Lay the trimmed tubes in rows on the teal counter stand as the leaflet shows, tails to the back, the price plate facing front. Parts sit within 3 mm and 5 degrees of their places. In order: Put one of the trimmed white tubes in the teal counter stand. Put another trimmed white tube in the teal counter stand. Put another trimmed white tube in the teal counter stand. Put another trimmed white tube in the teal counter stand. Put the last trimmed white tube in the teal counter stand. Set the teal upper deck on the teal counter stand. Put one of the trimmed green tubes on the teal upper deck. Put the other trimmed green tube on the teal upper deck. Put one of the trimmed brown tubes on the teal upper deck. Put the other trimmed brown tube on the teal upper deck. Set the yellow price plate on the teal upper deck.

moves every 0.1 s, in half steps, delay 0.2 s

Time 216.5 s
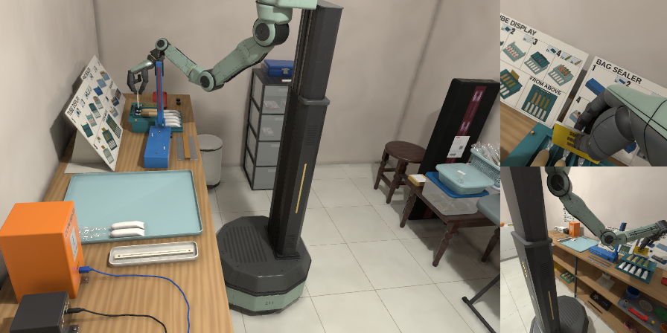C530 R365661707500597475403494478002t519544648i530565650m508564649r486551567e460625685

R491522502
hold
R500502500
hold
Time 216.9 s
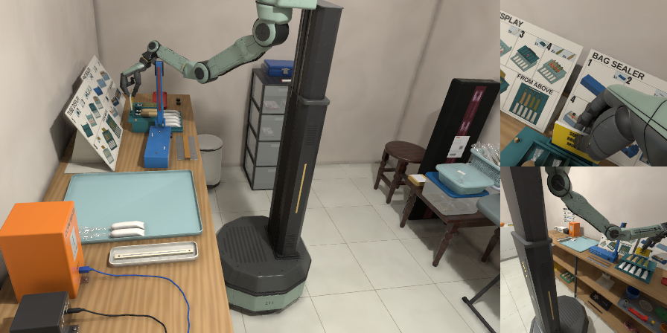C530 R359666708500597475402495479002t519544648i530565650m508564649r486551567e458622686

hold
R499506498500500503500
R497514497497500505500
R500516497
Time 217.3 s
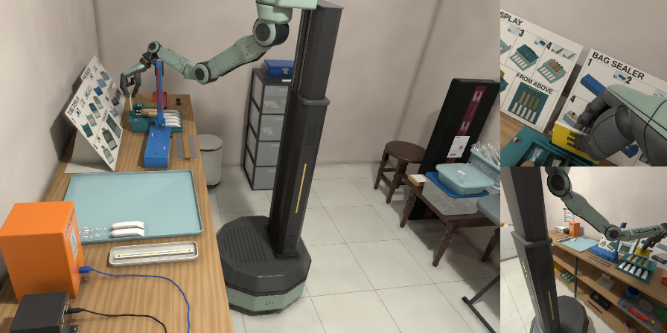C530 R359666708499597475402494479002t519544648i530565650m508564649r486551567e458622685

R503514497
R503512497
R503510497
R502508496
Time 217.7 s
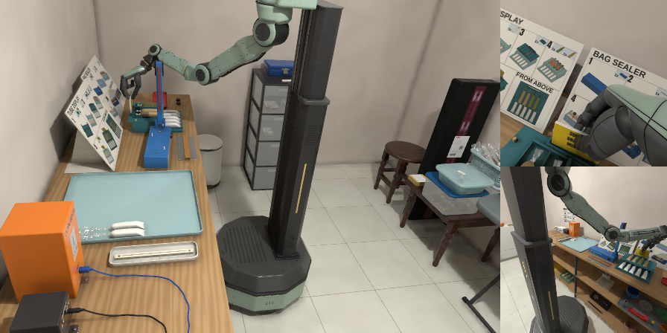C530 R359669707498596474403492479002t519544648i530565650m508564649r486551567e459624685

R502506496498498501500
R502506499496498501500
R500506503494500499500
R498508504493502498500
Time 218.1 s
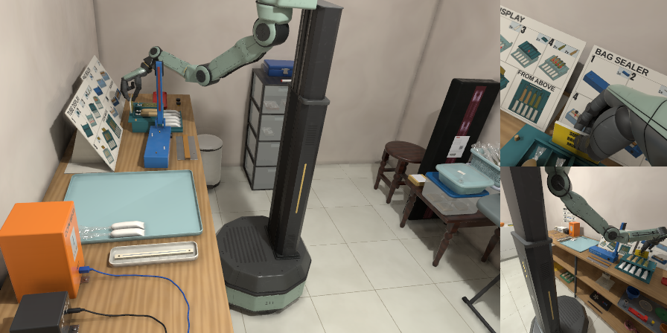C530 R359671707497596473403491478002t519544648i530565650m508564649r486551567e459624685

R498510504492500496500
R498510504493500498500
R498510504494500499500
R498508501
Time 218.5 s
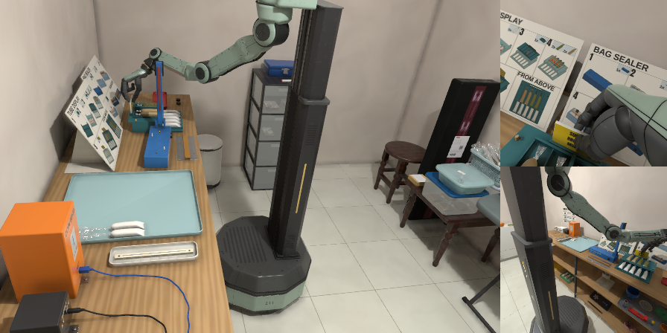C530 R359673708499595467403492479002t519544648i530565650m508564649r486551567e457620688

R500510500
hold
hold
Rt500507498i500497499m500496498
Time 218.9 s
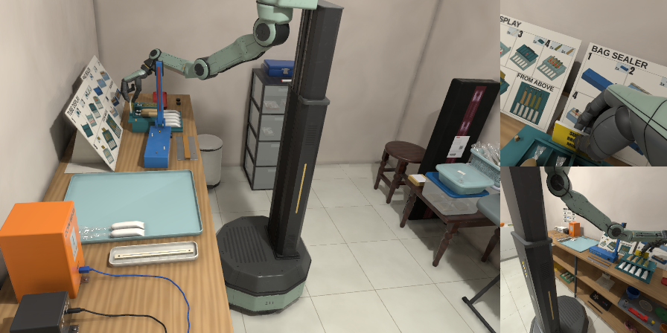C530 R359673708499594465403491479001t519544648i530565650m508564649r486551567e457618689

Rt500502500i500499500m500499500
Rt500499500i500501500m500501500
hold
Rt500499500i500501500m500501500
Ri500501500m500501500
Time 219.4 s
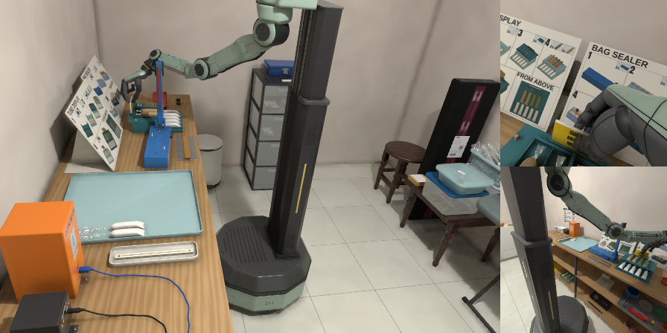C530 R359674708499594466403491479004t519542648i530566650m508565649r486551567e457618689

Rt500496500i500504500m500504500
Rt500492500i500509500m500510500r500498504
R500500500t500490500i500512500m500513500r500497507
Rt500489500i500513500m500513500r500498509
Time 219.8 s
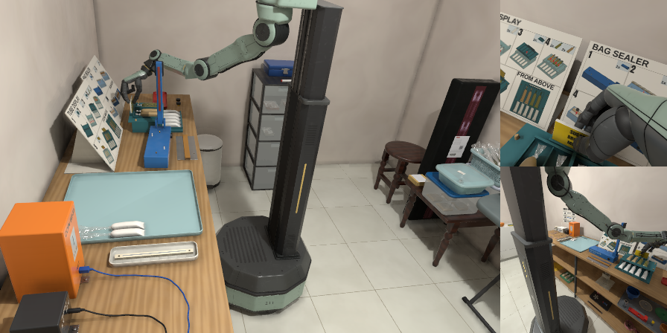C530 R359674708499594466403491479013t519538648i530570650m508570649r486551568e457618689

Rt500490500i500511500m500511500r500499507
Rt500494500r500500505
Rt500498500
hold
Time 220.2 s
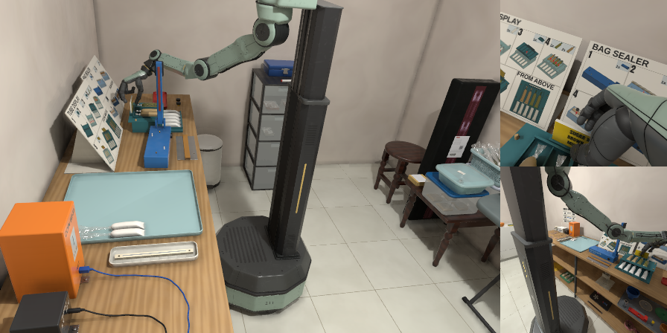C530 R359674708499594466403491479040t519526648i530585650m508585649r486548578e457618689

R500494500
R500478500
R501456504
R505430512500504500500
R513418525500508500500
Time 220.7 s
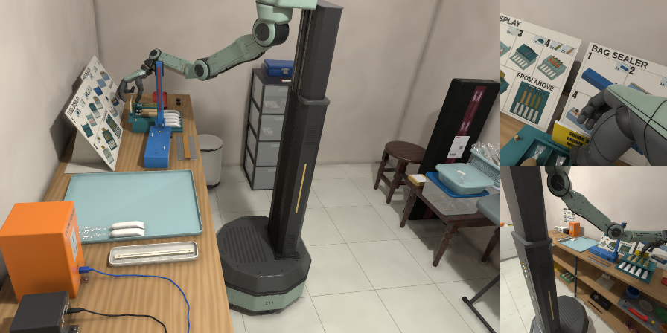C530 R359671708499594466403491479041t519526648i530586650m508586649r486548579e457619689

R529426548499510498500
R540444571499512498500
R543468584498512501500
R540490583498512501500
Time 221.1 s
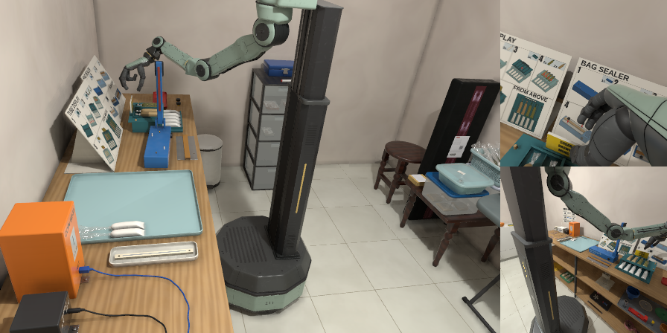C530 R363655716497594466401491486041t519526648i530586650m508586649r486548579e461619693

R536506574499510498500
R527516555500506497500
R517522530502504499500
R508524509
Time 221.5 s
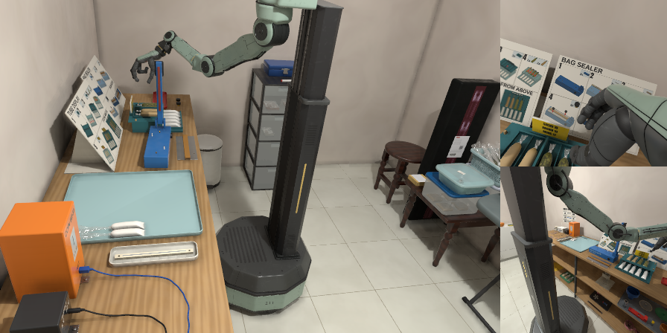C530 R372653734494594466401491494041t519526648i530586650m508586649r486548579e465616701

hold
R500502500
hold
R500500500
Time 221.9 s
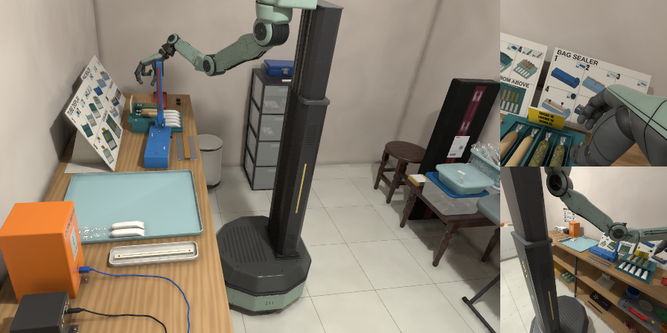C530 R373657736494594466400492495041t519526648i530586650m508586649r486548579e466616701

hold
hold
hold
R502500499
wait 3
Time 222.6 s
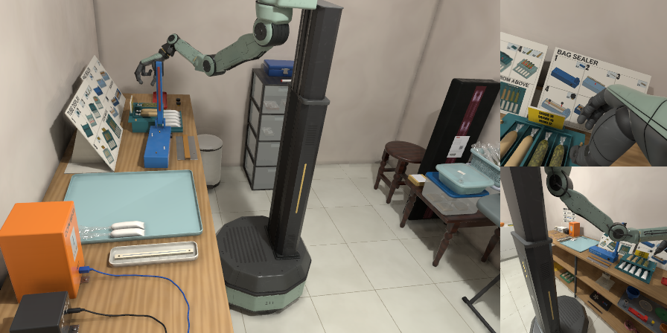C530 R373657736494594466400492495041t519526648i530586650m508586649r486548579e466617701

hold
hold
hold
hold
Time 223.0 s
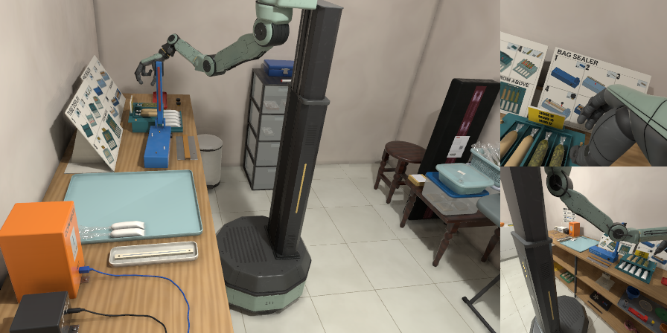C530 R373657736494594466400492495041t519526648i530586650m508586649r486548579e466617701

hold
hold
hold
hold
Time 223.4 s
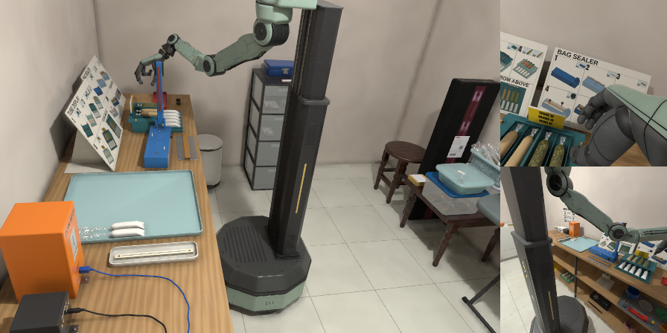C530 R373657736494594466400492495041t519526648i530586650m508586649r486548579e466617701

done
